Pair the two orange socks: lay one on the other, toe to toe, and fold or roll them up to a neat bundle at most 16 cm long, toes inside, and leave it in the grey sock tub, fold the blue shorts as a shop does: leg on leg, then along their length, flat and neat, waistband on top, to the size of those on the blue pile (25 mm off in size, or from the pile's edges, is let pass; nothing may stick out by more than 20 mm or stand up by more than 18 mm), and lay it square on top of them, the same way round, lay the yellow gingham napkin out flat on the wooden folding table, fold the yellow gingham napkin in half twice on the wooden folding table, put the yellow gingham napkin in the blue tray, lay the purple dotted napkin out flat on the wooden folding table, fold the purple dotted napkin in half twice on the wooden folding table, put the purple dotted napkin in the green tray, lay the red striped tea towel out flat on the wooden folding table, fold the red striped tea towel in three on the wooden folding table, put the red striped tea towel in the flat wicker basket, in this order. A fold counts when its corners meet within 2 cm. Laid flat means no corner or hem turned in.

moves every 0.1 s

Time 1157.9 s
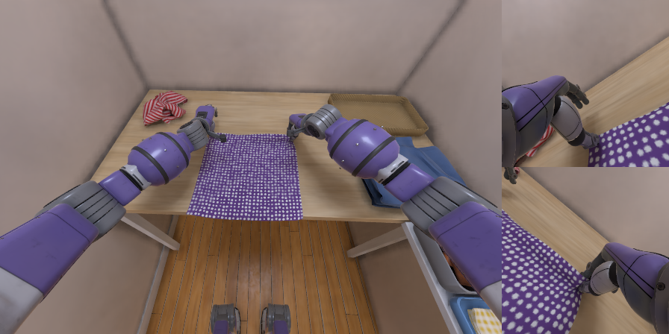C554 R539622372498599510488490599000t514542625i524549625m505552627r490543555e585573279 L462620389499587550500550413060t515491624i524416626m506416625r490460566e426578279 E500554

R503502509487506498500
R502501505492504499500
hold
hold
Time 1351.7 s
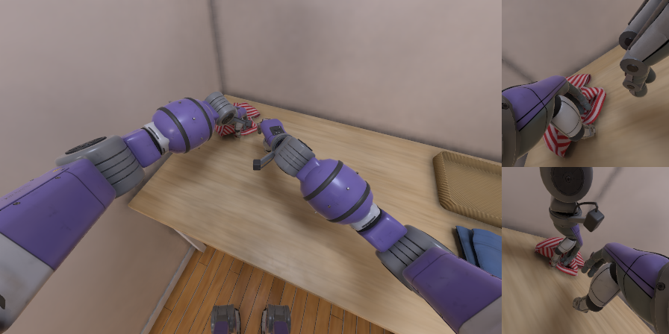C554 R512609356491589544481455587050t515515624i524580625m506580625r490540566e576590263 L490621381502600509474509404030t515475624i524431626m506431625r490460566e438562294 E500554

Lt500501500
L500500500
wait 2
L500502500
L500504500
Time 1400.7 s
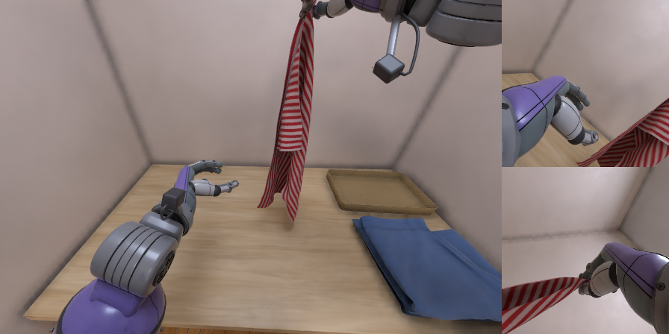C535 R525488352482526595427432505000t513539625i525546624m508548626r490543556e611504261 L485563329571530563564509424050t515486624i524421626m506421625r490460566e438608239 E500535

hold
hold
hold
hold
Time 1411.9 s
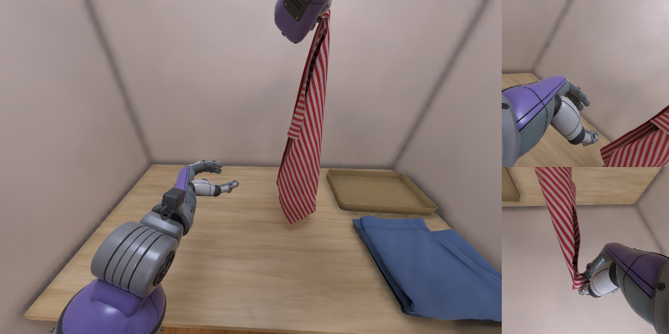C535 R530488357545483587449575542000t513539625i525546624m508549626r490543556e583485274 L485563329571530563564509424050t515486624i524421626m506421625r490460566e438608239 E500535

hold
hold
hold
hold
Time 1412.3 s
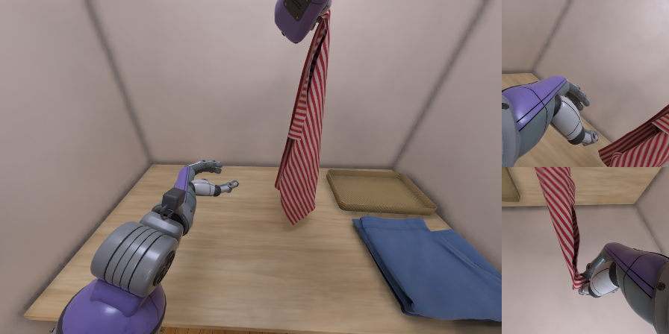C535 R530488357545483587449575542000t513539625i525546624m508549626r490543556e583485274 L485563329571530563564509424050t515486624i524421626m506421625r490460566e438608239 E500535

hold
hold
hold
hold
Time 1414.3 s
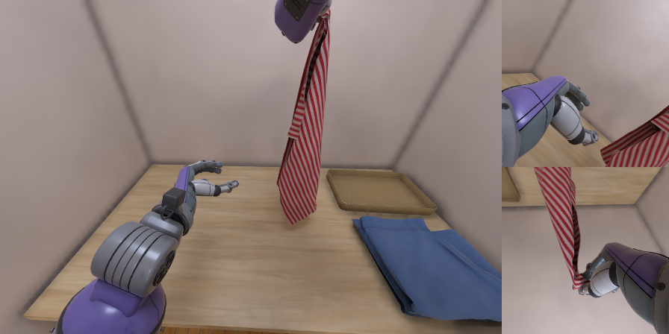C535 R530488357545483587449575542000t513539625i525546624m508549626r490543556e583485274 L485563329571530563564509424050t515486624i524421626m506421625r490460566e438608239 E500535

hold
hold
hold
hold
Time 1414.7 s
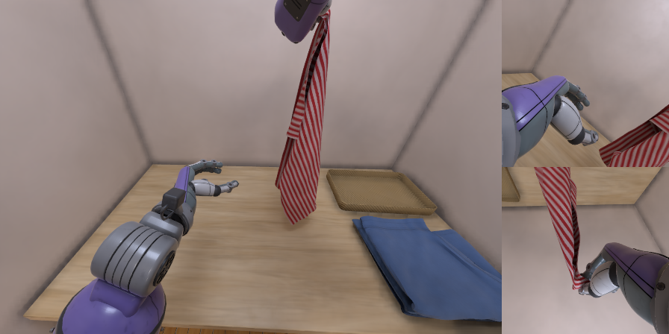C535 R530488357545483587449575542000t513539625i525546624m508549626r490543556e583485274 L485563329571530563564509424050t515486624i524421626m506421625r490460566e438608239 E500535

hold
R500500500500502502500
R501500500501503505500e499505505
R501500500502505508500
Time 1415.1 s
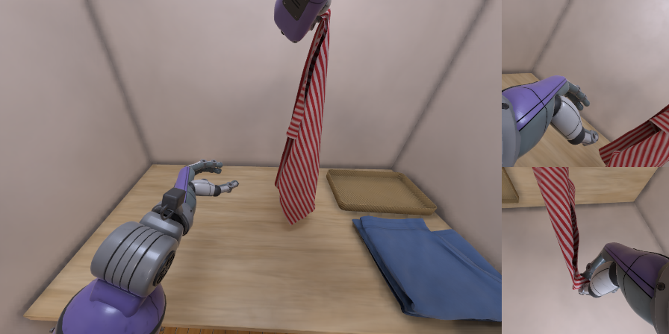C535 R530488357548484586447573543000t513539625i525546624m508549626r490543556e583486275 L485563329571530563564509424050t515486624i524421626m506421625r490460566e438608239 E500535

R502501500503507510500
R502500500503508511500
R502500500503508512500
R502500500503507512500
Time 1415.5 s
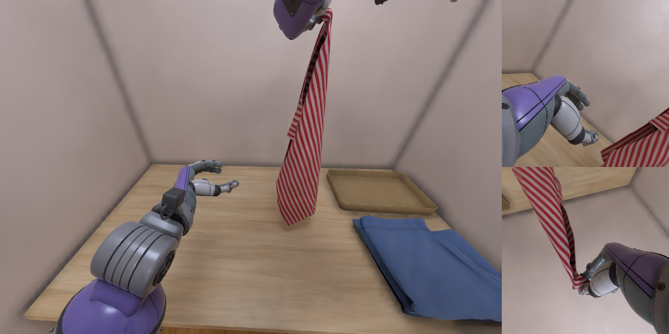C535 R532488357559489580441562552000t513539625i525546624m508550626r490543556e581487277 L485563329571530563564509424050t515486624i524421626m506421625r490460566e438608239 E500535

R503500500503507512500
R503500500503508511500
R502500500503508511500
R501500500503508511500
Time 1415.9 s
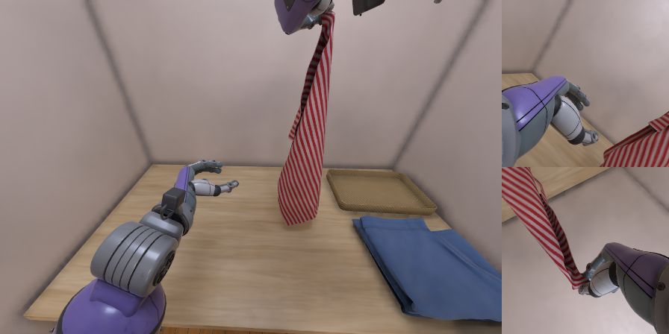C535 R533489356569497572438549561000t513539625i525546624m508550626r490543556e580487278 L485563329571530563564509424050t515486624i524421626m506421625r490460566e438608239 E500535

R502500500503508511500
R503500500503507512500
R503499500503507512500
R504499500503508511500e496498501
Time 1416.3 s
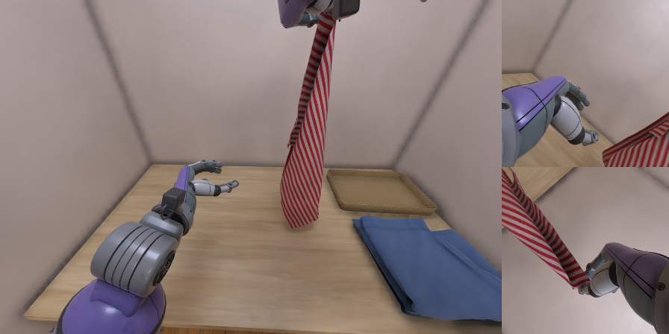C535 R534489356576507564438535570000t513540625i525546624m508550627r490543556e578488280 L485563329571530563564509424050t515486624i524421626m506421625r490460566e438608239 E500535

R503500500503508511500e496498500
R503500500503508512500
R504500500503507512500
R505499500503507511500
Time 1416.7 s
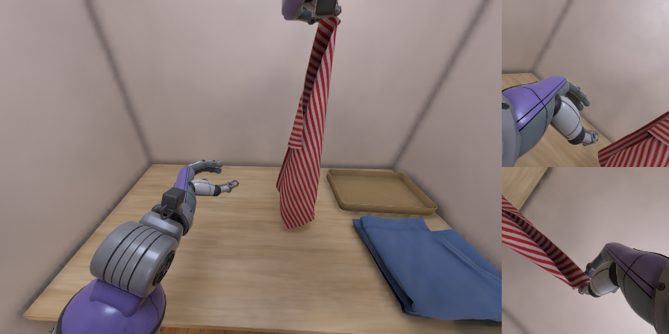C535 R536489356581518556442521578000t514540625i525546624m508550627r490543556e576488280 L485562329571530563564509424050t515486624i524421626m506421625r490460566e438608239 E500535

R505500500503508511500
R504500500503508512500
R504499500503507512500
R504499500503507511500
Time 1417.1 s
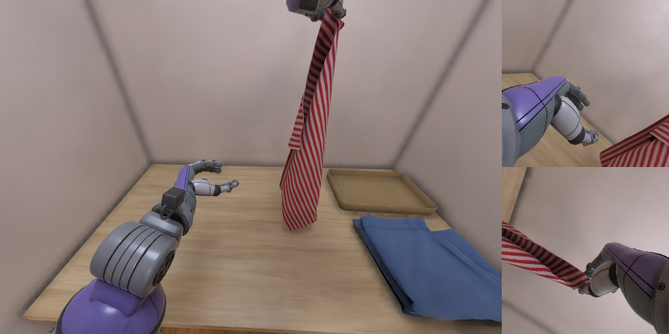C535 R538490355583530547448508585000t514540625i525546624m508549627r490543556e576488281 L485562329571530563564509424050t515486624i524421626m506421625r490460566e438608239 E500535

R505499500503508511500
R504500500503508511500
R504500500503507511500
R505499500503508512500
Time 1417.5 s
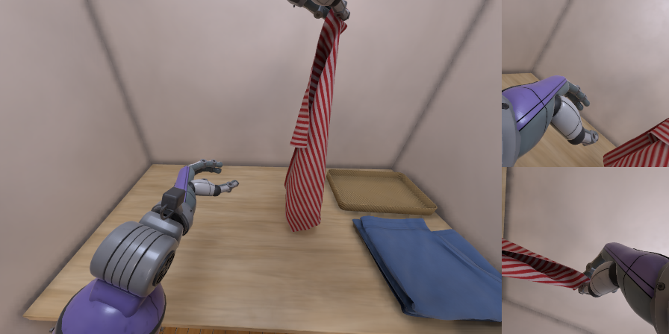C535 R540490355581542540458497591000t514540625i525546624m508549626r490543556e575489282 L485562329571530563564509424050t515486624i524421626m506421625r490460566e438608239 E500535

R505499500503508512500e499498500
R504500500503507511500e499498499
R504500500503507511500
R504500500502508512500
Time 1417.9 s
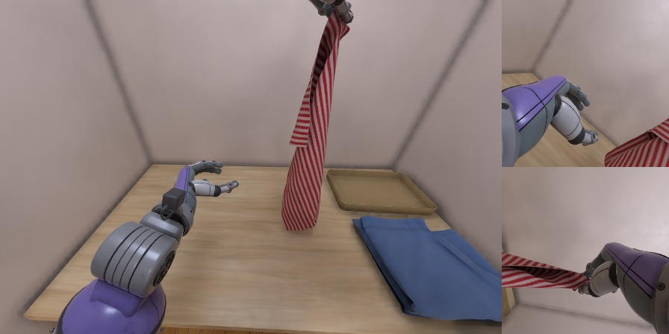C535 R542491355577555533470486594000t514540625i525547625m508549626r490543556e574489282 L485563329571530563564509424050t515486624i524421626m506421625r490460566e438608239 E500535

R503498499503508512500 L500499500
R504500499503507511500
R505500500503507511500
R505500500503508511500
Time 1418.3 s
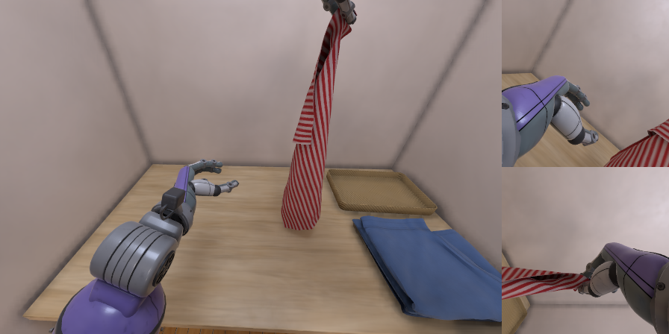C535 R543491354570566527484478596000t514540625i525547625m508549626r490543556e574490283 L485562329571530563564509424050t515486624i524421626m506421625r490460566e438608239 E500535

R504499500503508512500
R504499499503507512500
R505500499503507512500
R505500499503508511500
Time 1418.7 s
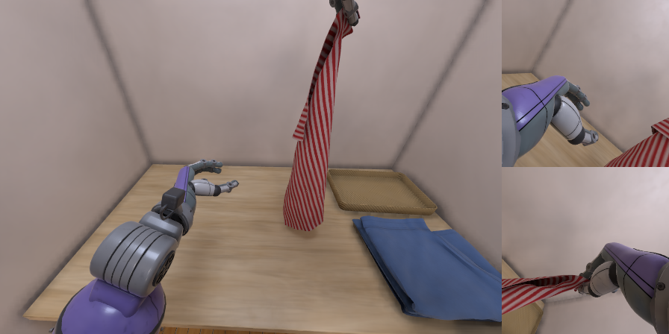C535 R545491354560577523499472596000t514540625i525547625m508548626r490543556e574491283 L485562329571530563564509424050t515486624i524421626m506421625r490460566e438608239 E500535

R504500500502508511500
R503500500502506509500
R502500500502504506500
R502499499501502503500
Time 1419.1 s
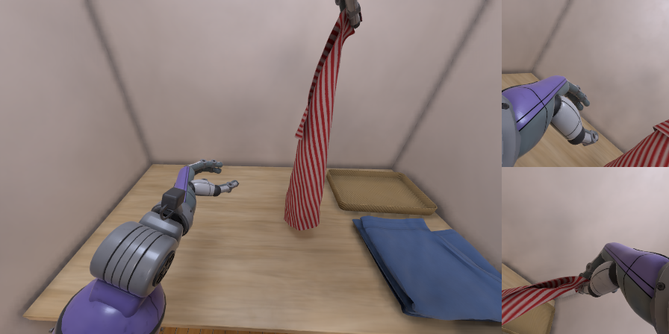C535 R546491354551584520512470595000t514540625i525547625m508548626r490543556e575491284 L485562329571530563564509424050t515486624i524421626m506421625r490460566e438608239 E500535

hold
R500500500
hold
hold
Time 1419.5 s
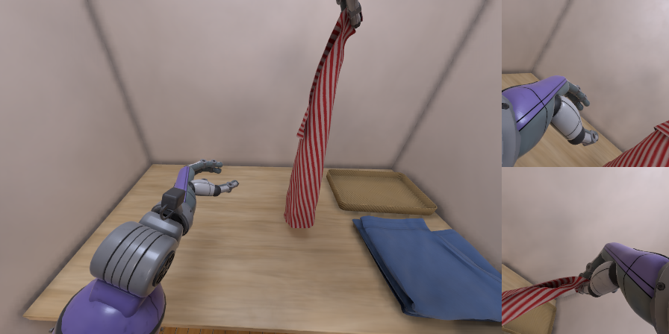C535 R546491354550584520512470595000t514540625i525547625m508548626r490543556e575491284 L485562329571530563564509424050t515486624i524421626m506421625r490460566e438608239 E500535

hold
hold
hold
hold
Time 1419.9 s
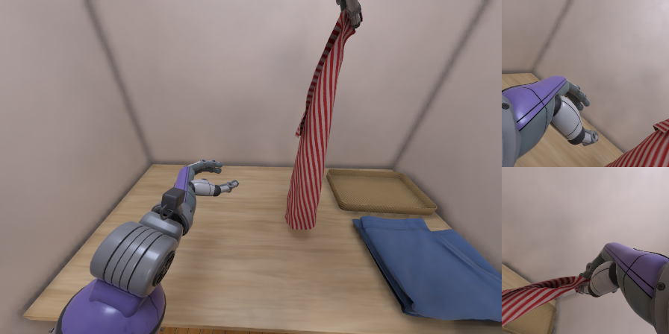C535 R546491354550584520512470595000t514540625i525547625m508548626r490543556e575491284 L485562329571530563564509424050t515486624i524421626m506421625r490460566e438608239 E500535

hold
hold
hold
hold
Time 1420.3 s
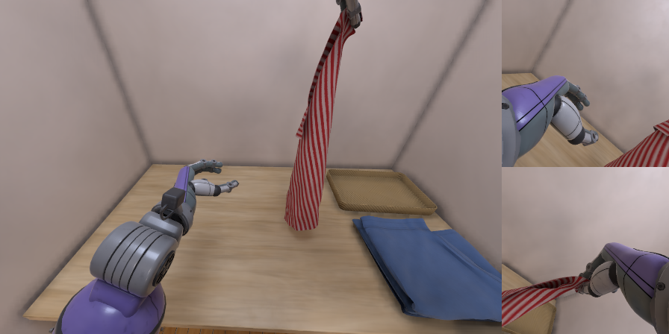C535 R546491354550584520512470595000t514540625i525547625m508548626r490543556e575491284 L485562329571530563564509424050t515486624i524421626m506421625r490460566e438608239 E500535

hold
hold
hold
hold
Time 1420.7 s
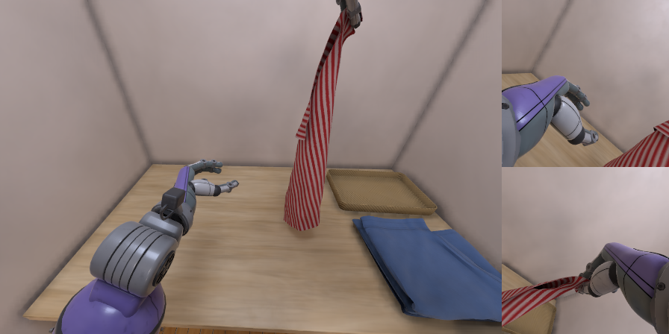C535 R546491354550584520512470595000t514540625i525547625m508548626r490543556e575491284 L485562329571530563564509424050t515486624i524421626m506421625r490460566e438608239 E500535

hold
hold
hold
hold
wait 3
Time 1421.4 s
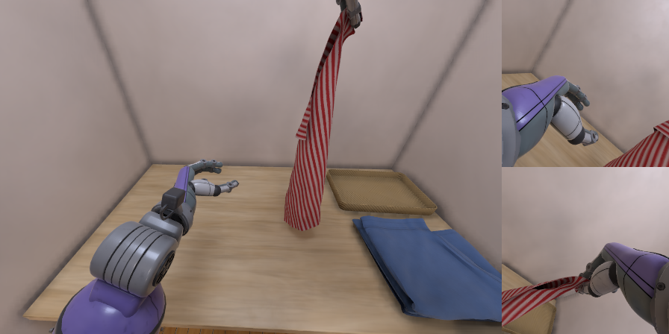C535 R546491354550584520512470595000t514540625i525547625m508548626r490543556e575491284 L485562329571530563564509424050t515486624i524421626m506421625r490460566e438608239 E500535

hold
hold
hold
hold
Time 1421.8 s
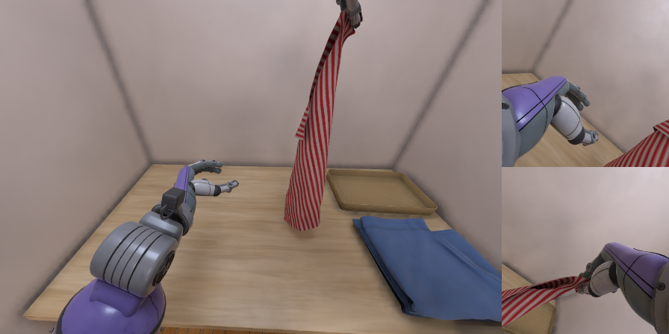C535 R546491354550584520512470595000t514540625i525547625m508548626r490543556e575491284 L485562329571530563564509424050t515486624i524421626m506421625r490460566e438608239 E500535

hold
hold
hold
hold
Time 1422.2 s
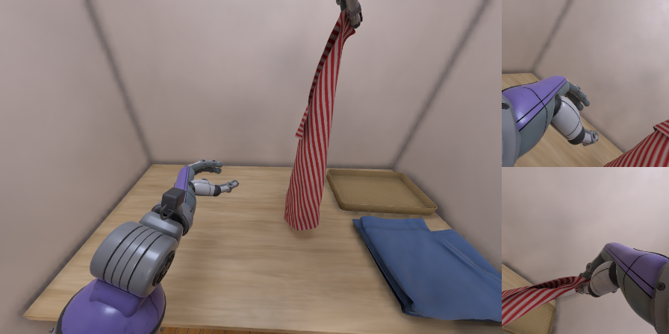C535 R546491354550584520512470595000t514540625i525547625m508548626r490543556e575491284 L485562329571530563564509424050t515486624i524421626m506421625r490460566e438608239 E500535

hold
hold
hold
hold
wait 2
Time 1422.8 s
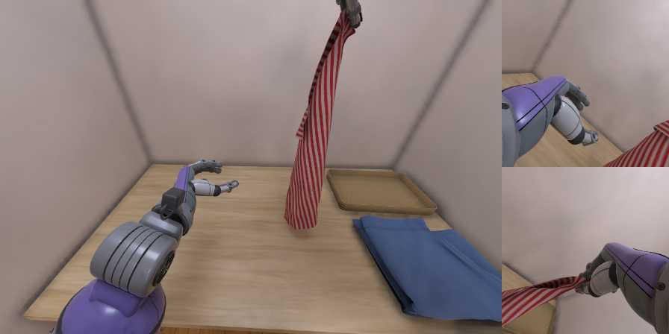C535 R546491354550584520512470595000t514540625i525547625m508548626r490543556e575491284 L485562329571530563564509424050t515486624i524421626m506421625r490460566e438608239 E500535

L504499501500499499500t500498500i500501500m500501500e502499502
L509497502501498498500t500494500i500505500m500505500e506499506
L514494503502496498500i500505500e510499510
L517493504502494498500t500495500i500505500m500505500e513499513
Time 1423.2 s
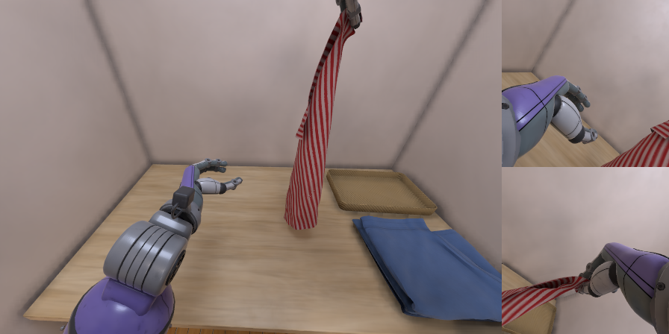C535 R546491354550584520512470595000t514540625i525547625m508548626r490543556e575491284 L489561330570528566567509426042t515481625i524425626m506425625r490460566e440608242 E500535

L519492504502494497500t500496499m500502499e514497515
L519492504502494497500t500489498i499506499m500505499r500500498e514497515
L519492504503494497500t500499500i500502500m500501500r499500500e514496516
L520493504503494497500t500503501i500499500r500500501e514496517
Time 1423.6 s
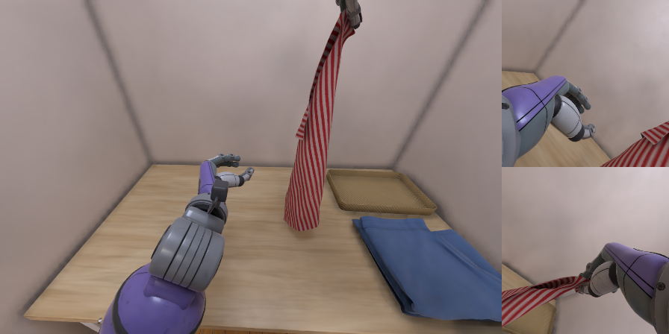C535 R546491354550584520512470595000t514540625i525547625m508548626r490543556e575492284 L496558332564522573574508433029t515474623i523430625m506429625r490460565e446607248 E500535

L520493504502495497500r500500501e514494518
L520492504502495496500e513493518
L520492504503494496500e513491519
L520492504503494497500e514490519
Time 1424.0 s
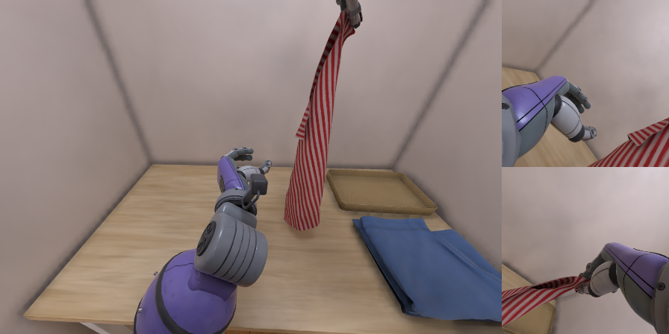C535 R546491354550584520512470595000t514540625i525547625m508548626r490543556e575491284 L505554334559516579580507440036t515479625i524428625m506428625r490460566e452604256 E500535

L520492504502494497500e515490518
L520492505502494497500e520491515
L520493505503494497500e520490515
L520493505503493496500e518488517
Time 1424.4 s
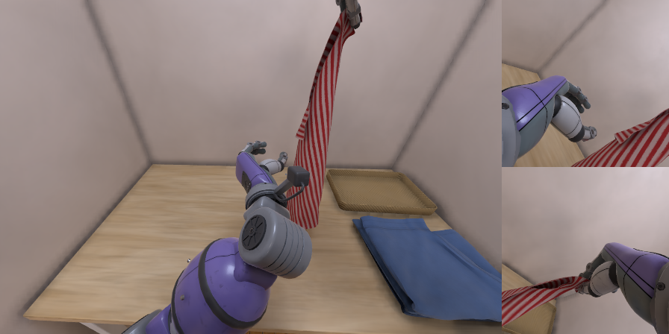C535 R546491354550584520512470595000t514540625i525547625m508548626r490543556e575491284 L513551336552510585585505448036t515479625i524428625m506428625r490460566e460600263 E500535

L520493505503493496500e517485518
L520493505502493496500e518483518
L520493505502493496500e519482518
L520494505503493497500e518482516
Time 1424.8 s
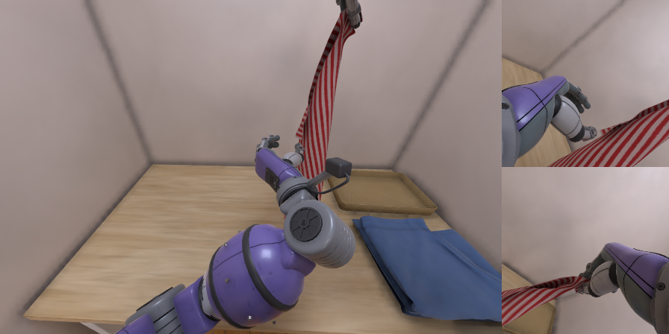C535 R546491354550584520512470595000t514540625i525547625m508548626r490543556e575491284 L521547339543504590590502457036t515479625i524428625m506428625r490460566e467593271 E500535

L516494504503494497500e515484513
L511495503502496498500e511487509
L505498501500498499500e506494505
hold
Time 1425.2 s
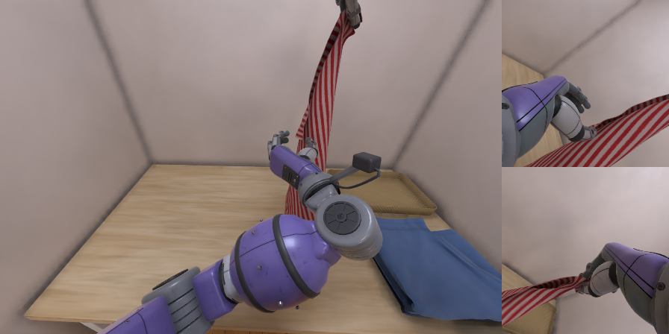C535 R546491354550584520512470595000t514540625i525547625m508548626r490543556e575491284 L526545340536500593593500464036t515479625i524428625m506428625r490460566e472588275 E500535

L500500500
hold
hold
hold
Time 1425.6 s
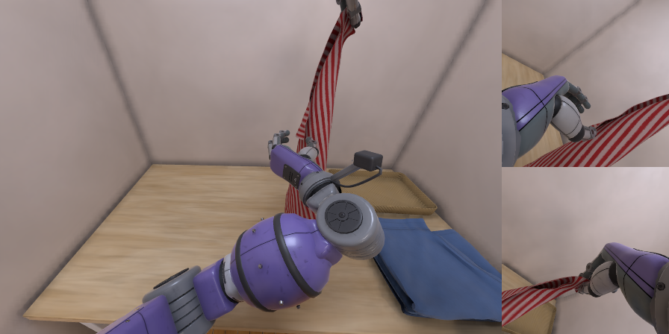C535 R546491354550584520512470595000t514540625i525547625m508548626r490543556e575491284 L526545340536500593593500464036t515479625i524428625m506428625r490460566e473587275 E500535

hold
hold
L500500502
L500499504e497494506
L500498507e495491510
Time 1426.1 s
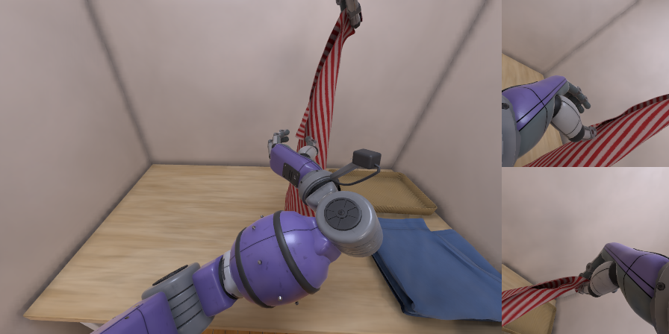C535 R546491354550584520512470595000t514540625i525547625m508548626r490543556e575492284 L526545341536500593593500464036t515479625i524428625m506428625r490460566e472587276 E500535

L500498509e495491510
L500498508e496492509
L501497508e497491509
L501498508e497491508
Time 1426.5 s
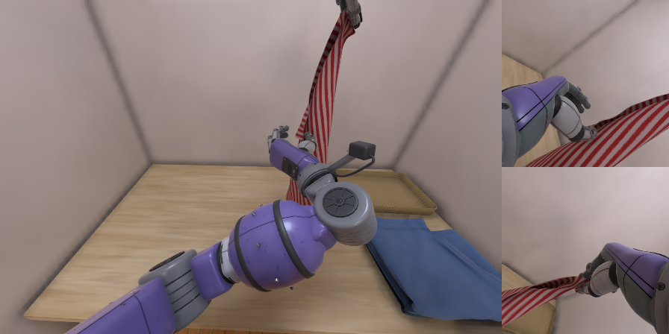C535 R546491354550584520512470595000t514540625i525547625m508548626r490543556e575491284 L526544345536500593593500464036t515479625i524428625m506428625r490460566e470583280 E500535

L500499509e496491508
L500500509e496492507
L500501509e496493507
L500501508e496493507
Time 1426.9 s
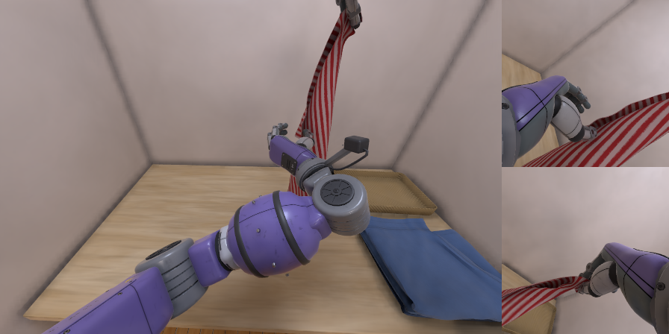C535 R546491354550584520512470595000t514540625i525547625m508548626r490543556e575491284 L526544349536500593593500464036t515479625i524428625m506428625r490460566e469579283 E500535

L500501508e496493506
L500501509e496493506
L499501509e495493506
L499502507e495493506
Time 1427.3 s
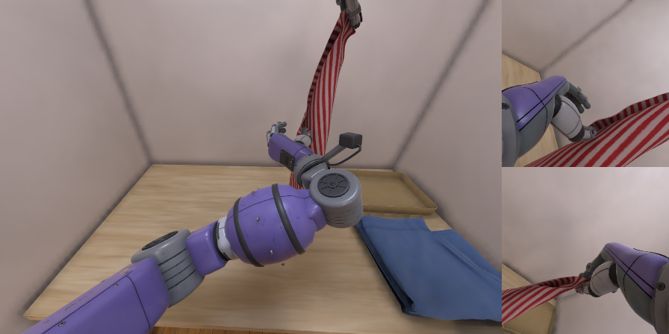C535 R546491354550584520512470595000t514540625i525547625m508548626r490543556e575491284 L526545353536500593593500464036t515479625i524428625m506428625r490460566e467576286 E500535

L499500505e496493505
Le498496503
hold
hold
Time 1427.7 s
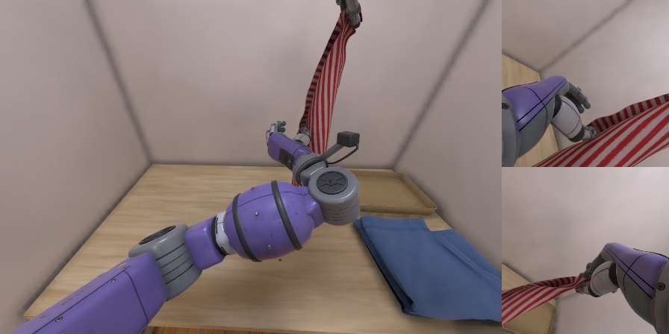C535 R546491354550584520512470595000t514540625i525547625m508548626r490543556e575491284 L526545354536500593593500464036t515479625i524428625m506428625r490460566e466574287 E500535

hold
hold
hold
hold
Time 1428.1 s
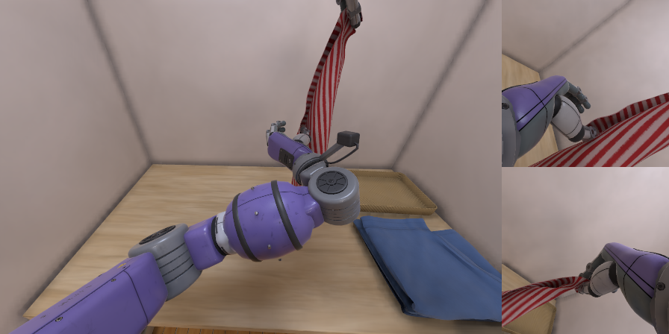C535 R546491354550584520512470595000t514540625i525547625m508548626r490543556e575491284 L526545354536500593593500464036t515479625i524428625m506428625r490460566e466574287 E500535

hold
hold
hold
hold
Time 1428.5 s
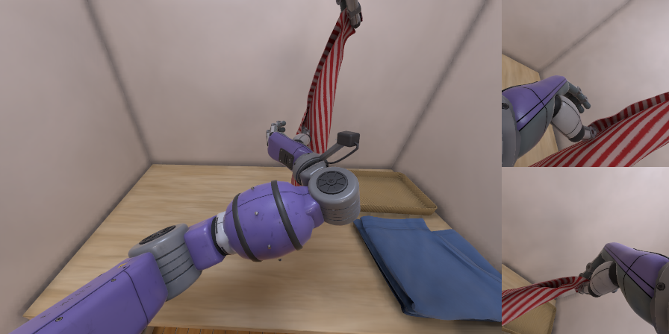C535 R546491354550584520512470595000t514540625i525547625m508548626r490543556e575491284 L526545354536500593593500464036t515479625i524428625m506428625r490460566e466574287 E500535

hold
hold
hold
hold
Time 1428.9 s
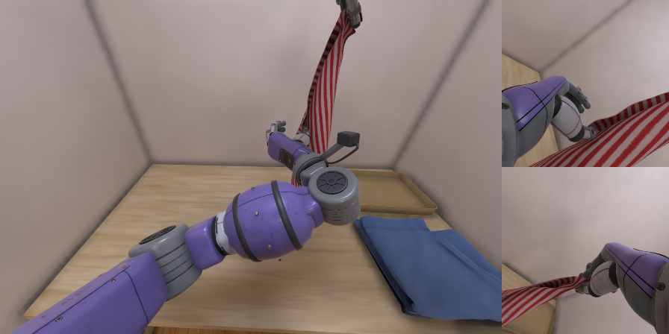C535 R546491354550584520512470595000t514540625i525547625m508548626r490543556e575491284 L526545354536500593593500464036t515479625i524428625m506428625r490460566e466574287 E500535

hold
hold
hold
hold
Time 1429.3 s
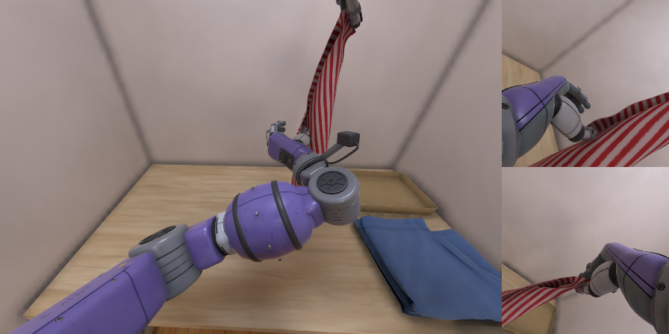C535 R546491354550584520512470595000t514540625i525547625m508548626r490543556e575491284 L526545354536500593593500464036t515479625i524428625m506428625r490460566e466574287 E500535

hold
hold
hold
hold
hold
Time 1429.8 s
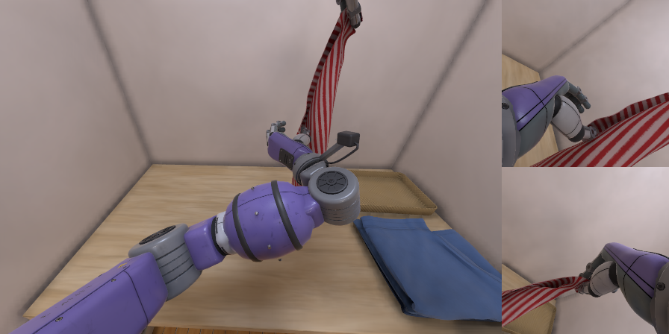C535 R546491354550584520512470595000t514540625i525547625m508548626r490543556e575491284 L526545354536500593593500464036t515479625i524428625m506428625r490460566e466574287 E500535

L499500506500504500500e492498503
L499500511500507500500e485495505
L498500513500508500500e483496505
L498500513500509500500e483498503
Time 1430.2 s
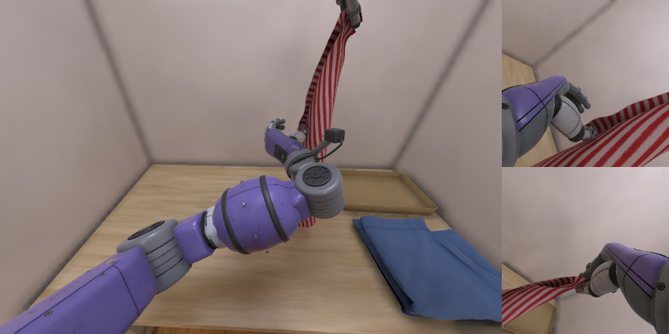C535 R546491354550584520512470595000t514540625i525547625m508548626r490543556e575491284 L526545358545500589589500455036t515479625i524428625m506428625r490460566e461573289 E500535

L498501514500509500500e483499502
L498500512500508500500
L499501507500505500500
hold
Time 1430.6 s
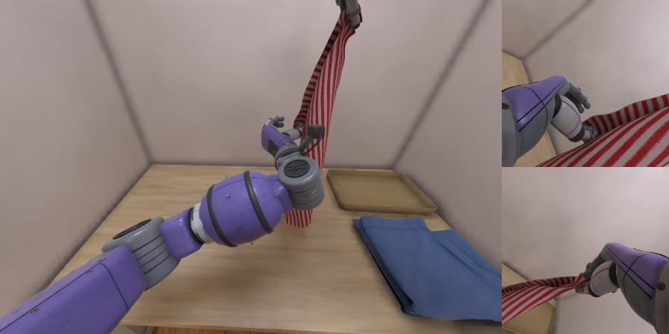C535 R546491354550584520512470595000t514540625i525547625m508548626r490543556e575491284 L526545362554500584584500446036t515479625i524428625m506428625r490460566e456573290 E500535

L500500500
hold
hold
hold
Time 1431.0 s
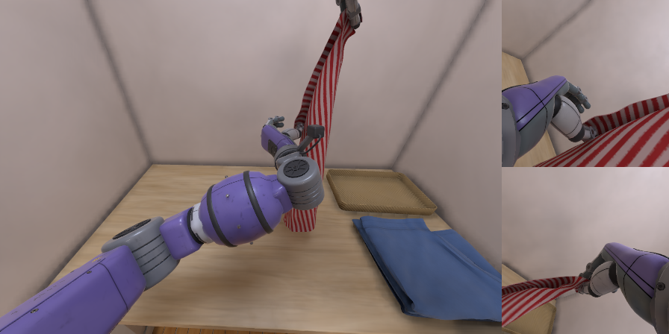C535 R546491354550584520512470595000t514540625i525547625m508548626r490543556e575491284 L526545362553500584584500447036t515479625i524428625m506428625r490460566e456573290 E500535

L499500500
hold
hold
hold
